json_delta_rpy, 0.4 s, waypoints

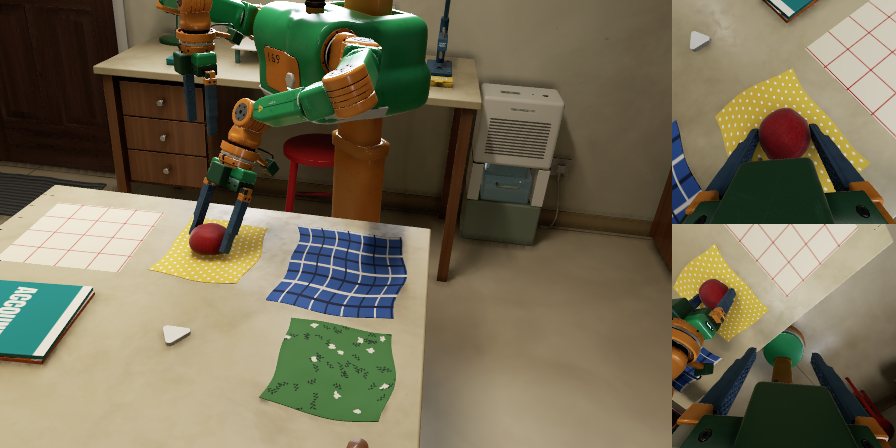R 328 27 175, 0 0 -100, 0 -100 0, 80. L 403 203 25, 45 11 -89, 24 -97 1, 73. Camera 796 1087 583, -53 -70 -48, -81 58 5

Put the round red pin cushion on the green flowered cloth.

{"right": {"position": {"x": 0.3, "y": -0.1, "z": -0.7}, "rotation": {"roll": 0.1, "pitch": 0.0, "yaw": 0.0}}, "left": {"position": {"x": 0.3, "y": 0.0, "z": -0.9}, "grip": 0.74}}
